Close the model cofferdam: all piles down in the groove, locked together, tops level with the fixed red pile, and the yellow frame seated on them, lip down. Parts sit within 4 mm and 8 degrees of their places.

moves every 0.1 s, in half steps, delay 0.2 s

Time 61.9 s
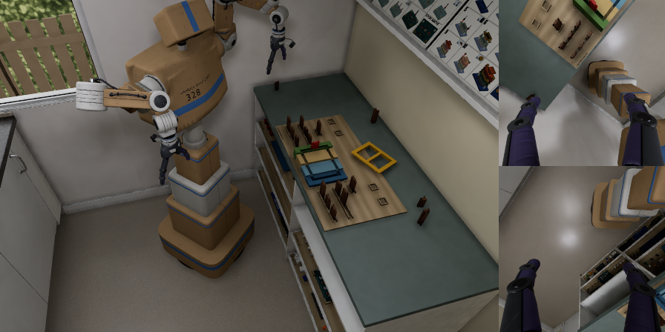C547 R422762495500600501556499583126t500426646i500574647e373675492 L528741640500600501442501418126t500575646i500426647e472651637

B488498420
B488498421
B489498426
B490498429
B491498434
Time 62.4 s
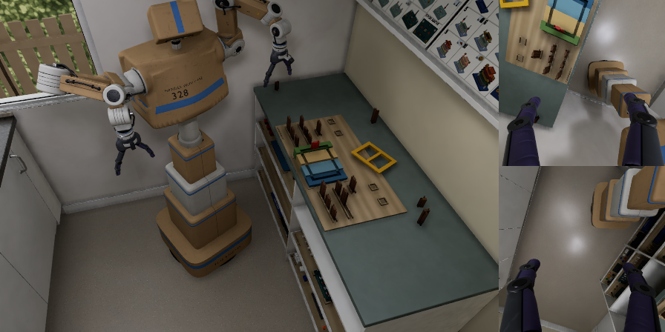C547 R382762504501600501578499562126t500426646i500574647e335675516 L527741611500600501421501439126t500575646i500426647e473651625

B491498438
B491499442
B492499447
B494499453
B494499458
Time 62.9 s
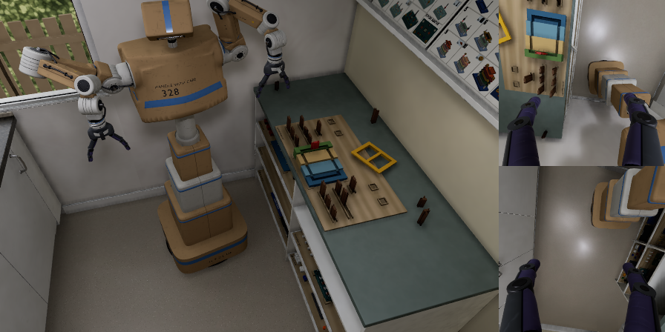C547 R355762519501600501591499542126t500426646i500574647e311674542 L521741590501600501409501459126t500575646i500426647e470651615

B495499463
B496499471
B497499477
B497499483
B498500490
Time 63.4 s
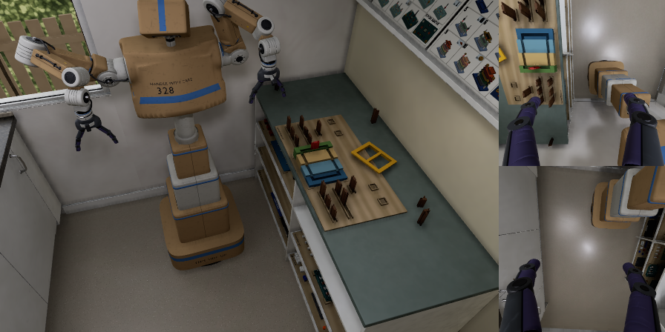C547 R340762530501600501595499530126t500426646i500574647e299674561 L514741578501600501404501472126t500575646i500426647e468651609

hold
hold
hold
hold
hold
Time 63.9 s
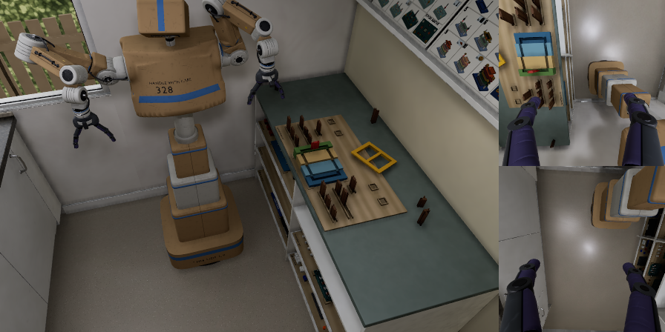C547 R338762532501600501596499527126t500426646i500574647e297674566 L513741576501600501403501475126t500575646i500426647e467651608

L500498504
hold
hold
hold
L505498504
L509500507502496499500
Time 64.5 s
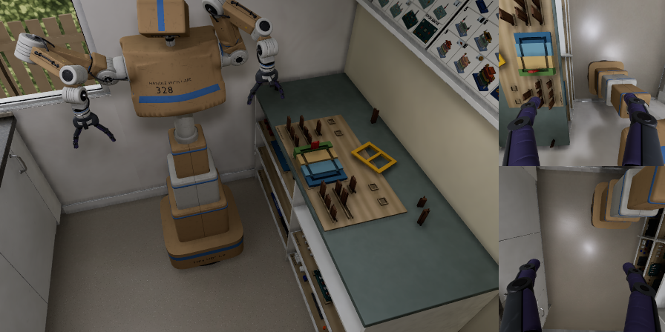C547 R338762533501600501596499527126t500426646i500574647e297674566 L513741576501600501403501475126t500575646i500426647e467651608

L516502507505494497500
L524504509509490495500
L533504513511486496500
L540504516515482494500
L546506519516480491500
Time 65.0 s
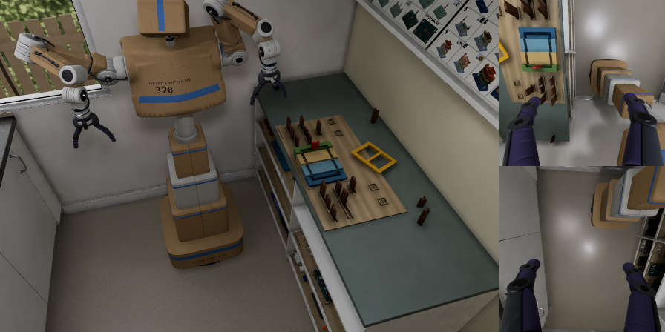C547 R338762532501600501596499527126t500426646i500574647e297674566 L517742577503600505405504469126t500575646i500426647e468652606

L553506522518478487500
L556506525521476485500
L561504529525472483500
L566504533527468482500
L568502537529466478500
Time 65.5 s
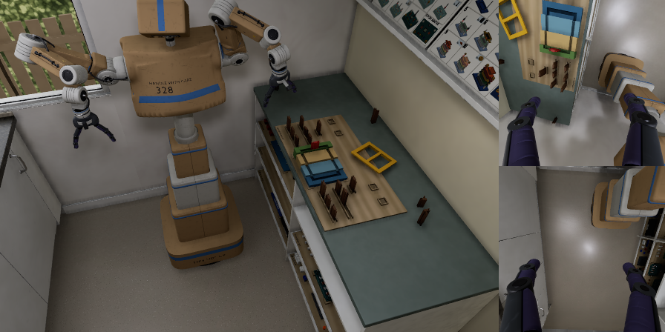C547 R338762532501600500596499527126t500426646i500574647e297675566 L532744583510596526416522451126t500575646i500426647e474657594

L572498539530464473500e531540447
L572494539531462470500
L570492540534460466500
L571488542538460462500
L567484539537460457500
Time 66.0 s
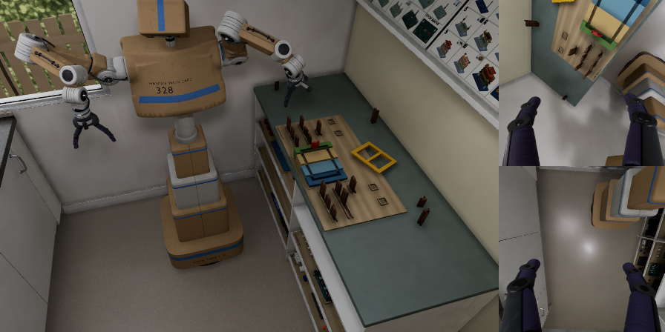C547 R338762532501600500596499527126t500426646i500574647e297675566 L549744593516583553441551437126t500575646i500426647e481664584

L564480537539460452500
L558478531538462447500
L553476522538466443500
L546478515538470438500
L538482505538474434500
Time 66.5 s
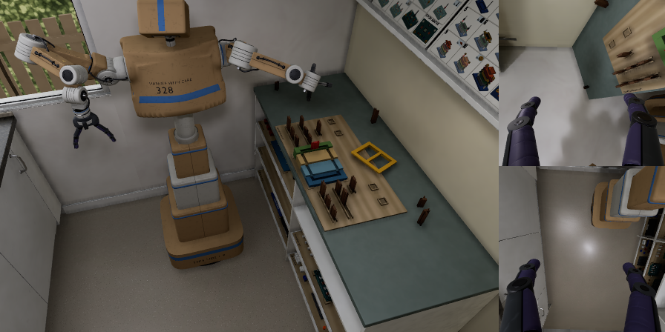C547 R338762532501600500596499527126t500426646i500574647e297675566 L566739602519552583493585448126t500575646i500426647e491684569

L530490496537478429500
L523500489536484428500
L518514483535494429500e526634501
L512528486535500433500
L508538498537506445500e523642528
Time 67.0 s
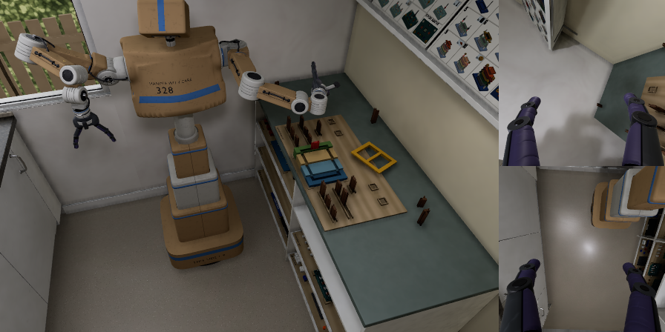C547 R338762532501600500596499527126t500426646i500574647e297675566 L575735602519510598555581481126t500575646i500426647e498713562

L507538517547506465500
L509532534557502487500
L510518548569494506500e519630572
L511500554576484518500
L509486550581472527500e515614600
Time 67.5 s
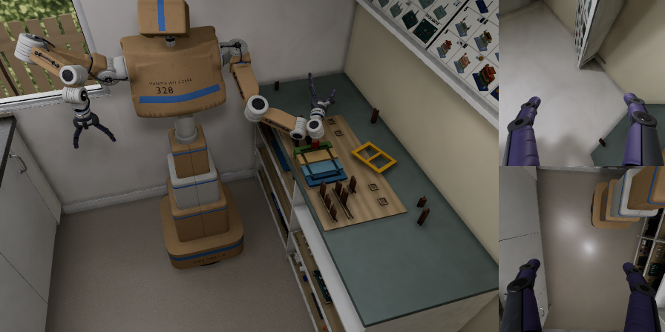C547 R338762532501600500596499527126t500426646i500574647e297675566 L578742604519463591579561508126t500575646i500426647e504748570

L503476540583464527500
L496474525585460522500
L491472508583460514500e509576629
L484468484580466502500
L460444444581488476500
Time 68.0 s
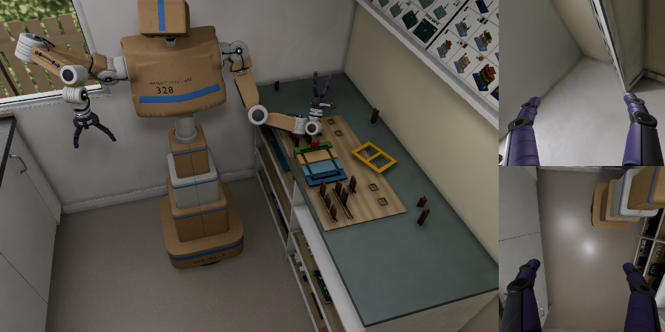C547 R338762533501600500596499527126t500426646i500574647e297675566 L579736613513413548554546570126t500575646i500426647e506776595

L420408387577540445500e563504627
L385392347574592433500
L368408339582614438500
L369444345595606449500
L377486359606586456500
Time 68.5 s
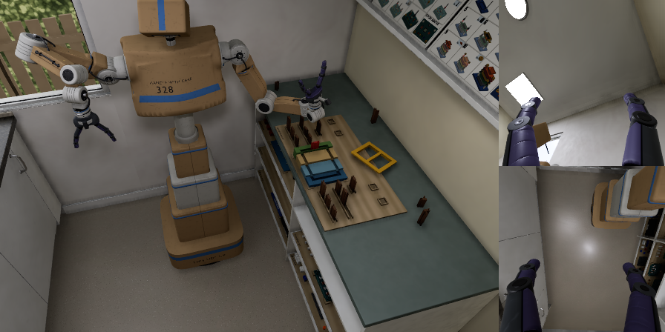C547 R338762533501600501596499527126t500426646i500574647e297674565 L559715585475404487576472558126t500575646i500426647e517782626

L387528376615568462500
L404566396620552467500e582404533
L425596424620534471500e570400536
L446620448619520474500e558398531
L470632476616506476500e547396528
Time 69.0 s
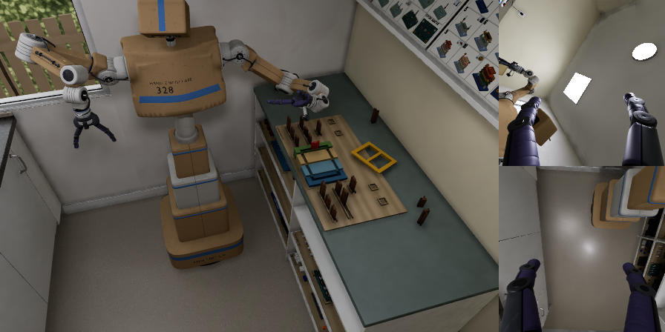C547 R338762533501600500596499527126t500426646i500574647e297675566 L529723549427457448567443453126t500575646i500426647e542761635

L494640501611494476500e538398524
L515640526605486478500e528398520
L536636549598476477500e521402520
L552622569590470475500e513404518
L565608587583466475500
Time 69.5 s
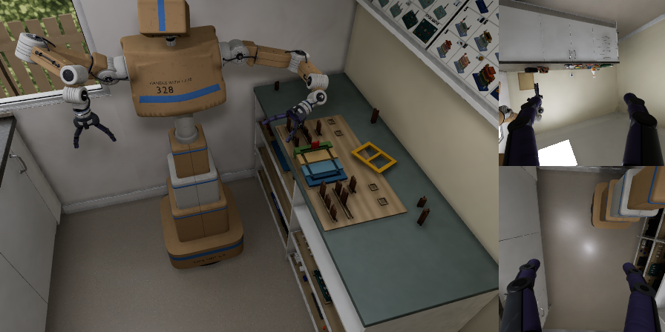C547 R338762533500600501596499527126t500426646i500574647e297674566 L526763546425531441562501422126t500575646i500426647e553736642

L575592600575462474500e502414515
L575574607568460474500
L580554613561456473500
L577540615555458475500
L571526609546462475500
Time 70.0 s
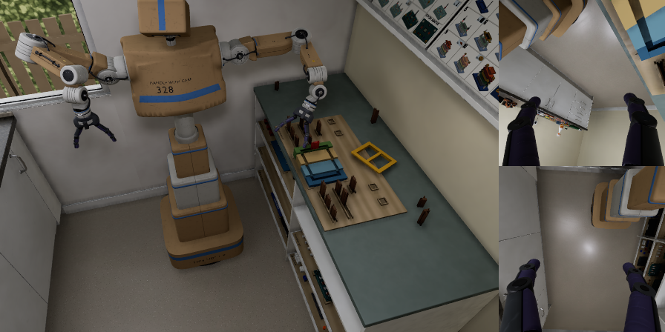C547 R338762533500600501596499527126t500426646i500574647e297674565 L546791571455580461587529461126t500575646i500426647e554712647

L567516607541462476500e486446504
L560504597535466477500
L552496592530470480500
L545490580524472481500e487462501
L536490569520476483500
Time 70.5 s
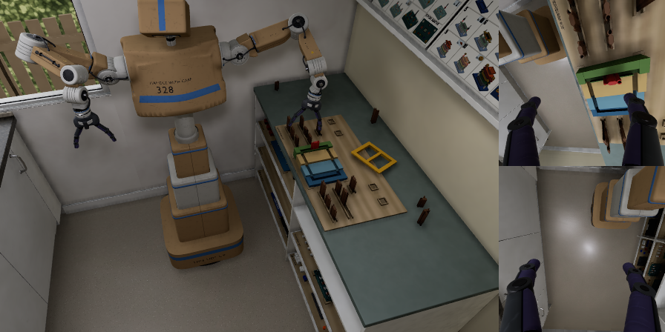C547 R338762533500600501596499527126t500426646i500574647e297674565 L566797600484597484598517503126t500575646i500426647e551696649

L530488559517480485500
L522488545512484488500
L516490535509490492500
L508492521507494496500
L502494511e498492492
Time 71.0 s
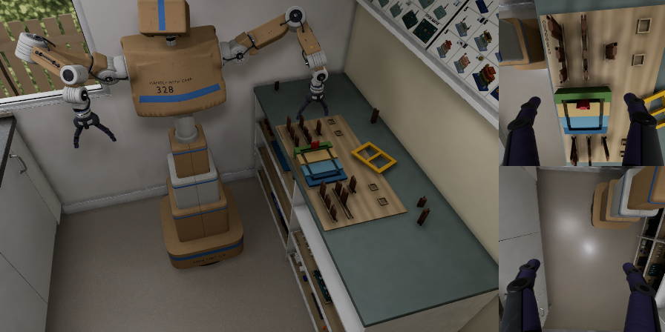C547 R338762533500600501596499527126t500426646i500574647e297674565 L575795616498600497597503524126t500575646i500426647e547689650

hold
hold
hold
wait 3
L497496502
hold
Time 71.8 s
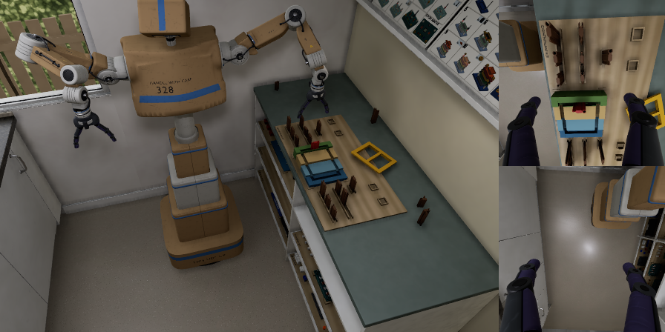C547 R338762533500600500596499527126t500426646i500574647e297674565 L576794618499600500597501525126t500575646i500426647e547687649

L497496502
L497496502
hold
L497502502t500491500i500510500
L498516504t500488500i500512500
L499534503t500489500i500511500
L499552503t500492499i500510499
L499562503t500493500i500511500
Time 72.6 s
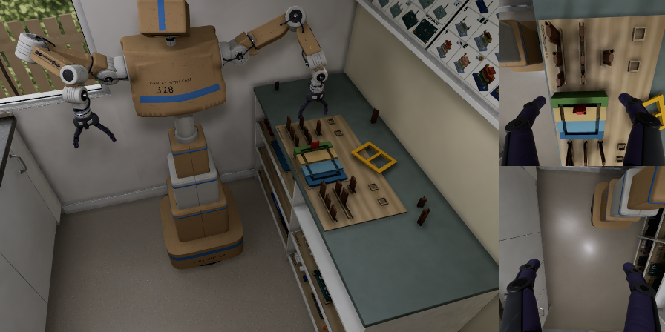C547 R338762533501600500596499527126t500426646i500574647e297674565 L576797618499600500597501525112t500565646i500436647e547688649

L500566504t500494500i500511500
L500564504t500494500i500512500
L500564504t500493500i500512500
L499556503t500493500i500512500
L499542503t500492500i500512500
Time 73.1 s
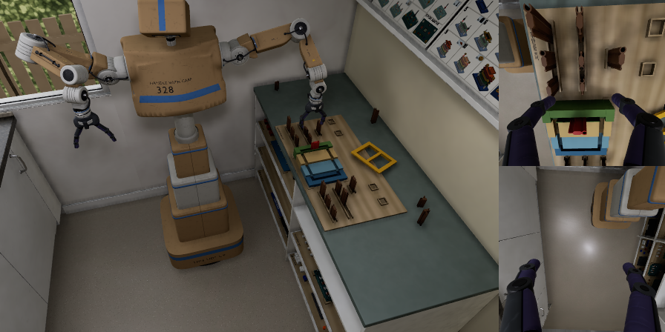C547 R338762533501600500596499527126t500426646i500574647e297674565 L576814619498600500597502525085t500554646i500452647e552701648

L499526503t500492500i500512500
L498512504t500492500i500511500
Lt500492500i500505500
Lt500489500i500504500
Lt500488500
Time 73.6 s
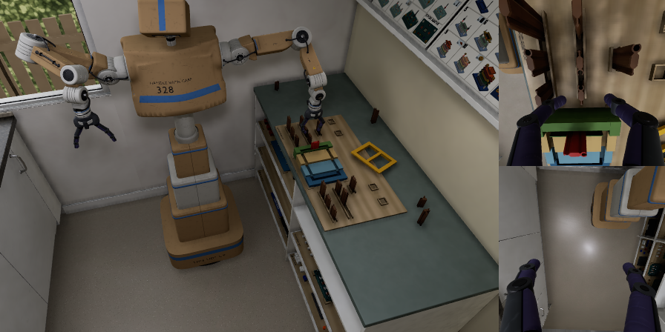C547 R338762533501600500596499527126t500426646i500574647e297674566 L577823619499600500597501525056t500542646i500469647e554710647

L498496501t500495499i500511498
Lt500498500i500501500
L498496501t500498500
L498496501
hold
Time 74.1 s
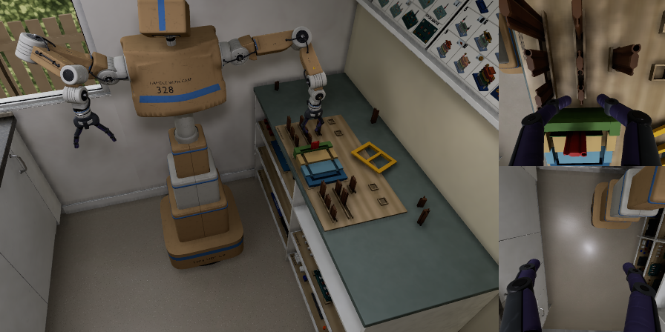C547 R338762533500600500596499527126t500426646i500574647e297674565 L577823619499600500597501525040t500532646i500475646e554710647

L498496501t500499500
hold
Lt500497500i500504500
L497504502t500495500i500505500
L496512500499500498500t500495500i500505500
L495524499t500495500i500505500
L495532499t500498500i500504499
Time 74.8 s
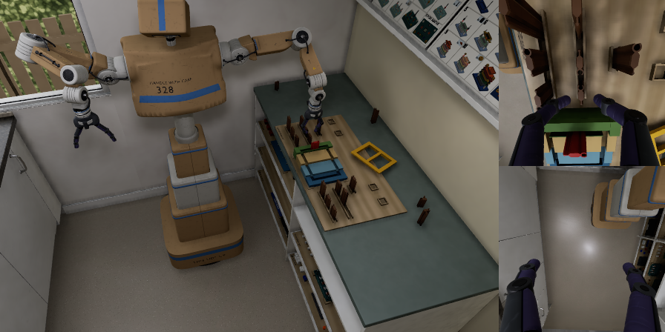C547 R338762533500600500596499527126t500426646i500574647e297674565 L577824619499600500597501525033t500525646i500476647e554711647

L495528499500502500500t500488496i500518493
L497518499t500496499i500506498
L498508501t500489496i500516494
Lt500505502i500491504
L496498500
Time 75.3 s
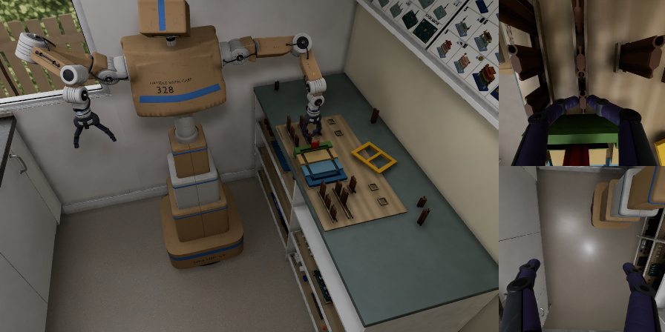C547 R338762533500600500596499527126t500426646i500574647e297674565 L576831618499600499597501524010t500516644i500489643e554718647

Lt500507503i500488504
Lt500503501i500495501
Lt500501500i500499500
Lt500499500
Li500501500
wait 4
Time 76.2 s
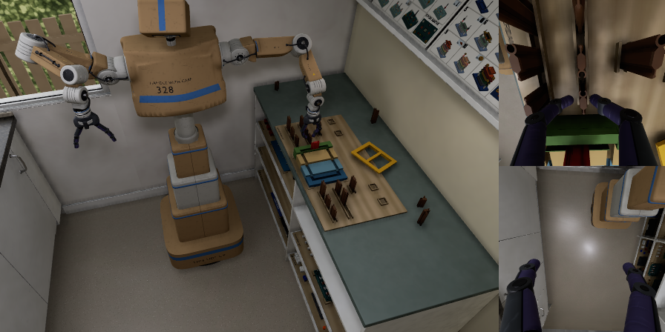C547 R338762533500600500596499527126t500426646i500574647e297674565 L576831618499600499597501524024t500520646i500480647e554718647

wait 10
L500496504
L501498506501502497500
hold
hold
hold
Lt500494500i500505500
hold
Lt500494500i500505500
Lt500494500i500505500
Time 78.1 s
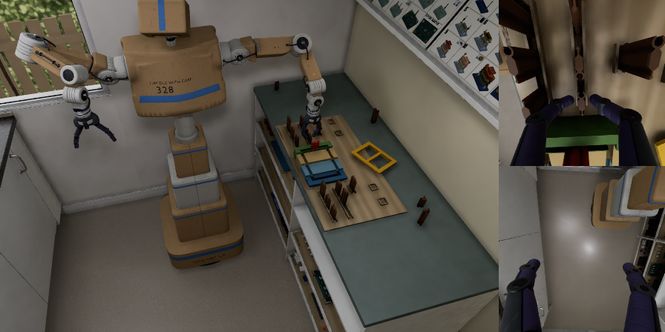C547 R338762533500600500596499527126t500426646i500574647e297674565 L577831618500600500597500524019t500518646i500482647e554718647

Lt500494500i500505500
Lt500494500i500506500
Lt500496498i500507497
Lt500488494i500519491
Lt500481489i500530483
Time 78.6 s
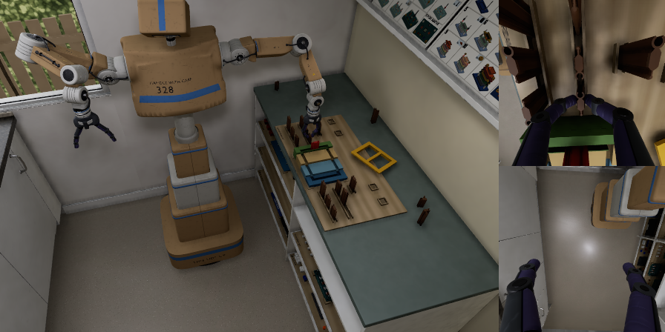C547 R338762533500600500596499527126t500426646i500574647e297674565 L577831618500600500597500524008t500511647i500486648e554718647

Lt500479488i500531482
Lt500479488i500531482
Lt500480489
hold
hold
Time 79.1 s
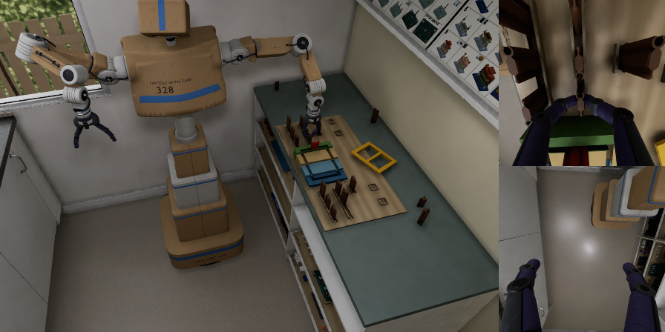C547 R338762533500600500596499527126t500426646i500574647e297674565 L577831618500600500597500524005t500510645i500487646e554718647

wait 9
L499474503
L499450503500502500500
L497430499500508500500
L495420491501516502500
L495434487501524502500
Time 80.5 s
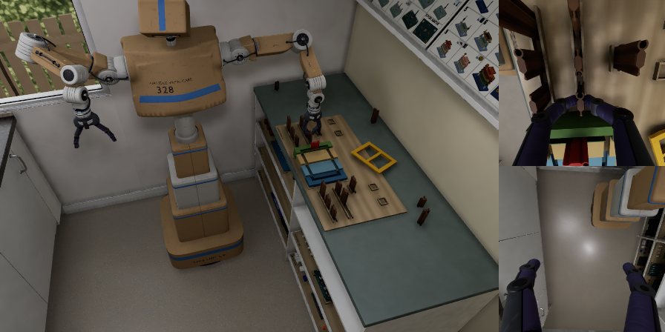C547 R339762533500600500596499527126t500426646i500574647e297674565 L577825619501600500597500523005t500510645i500487646e554713647

L493458483499532503500
L493476481499534503500
L494482482501534502500
L494484482501536502500
L492486482499536503500
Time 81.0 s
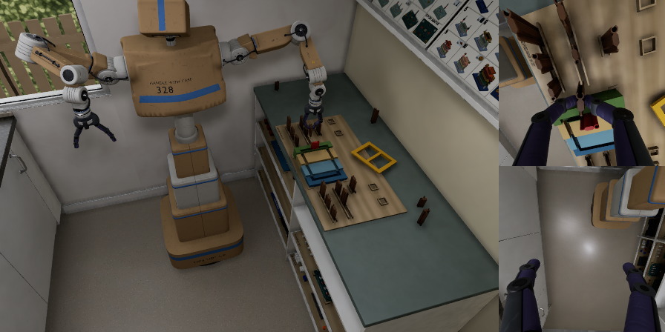C547 R338762533500600500596499527126t500426646i500574647e297674565 L576813614499600500600501497005t500510645i500487646e553703647

L492488482499534503500
L492490482498534501500
L493490483500536500500
L493490481500536500500
L494490482501534502500
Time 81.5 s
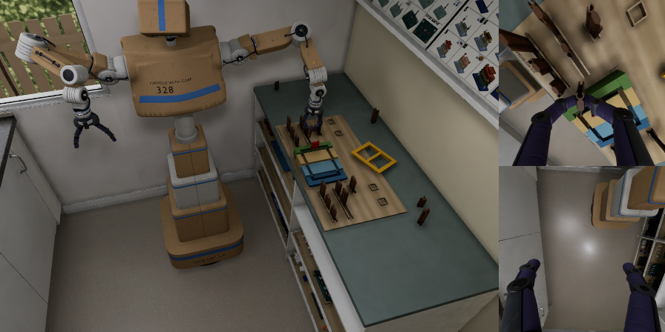C547 R338762533500600500596499527126t500426646i500574647e297674565 L574810608498600500594502465005t500510645i500487646e553704645

L494490482499534503500
L493490483498536501500
L492490482500536500500e501494478
L493490481500534500500
L493490481499534503500
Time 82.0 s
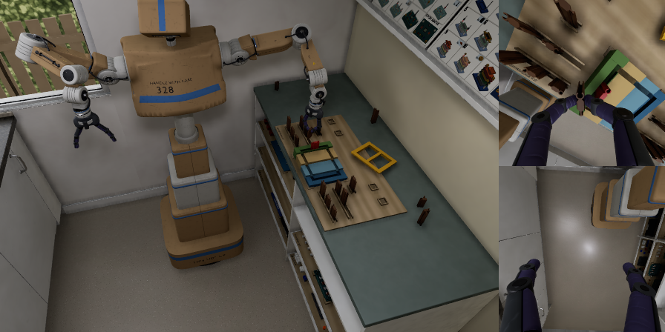C547 R338762533500600500596499527126t500426646i500574647e297674566 L573809603497600501577503437005t500510645i500487646e554705642

L494488482499534503500
L493488483500534500500
L493490483500536500500
L494490482499536503500
L493490481499536503500
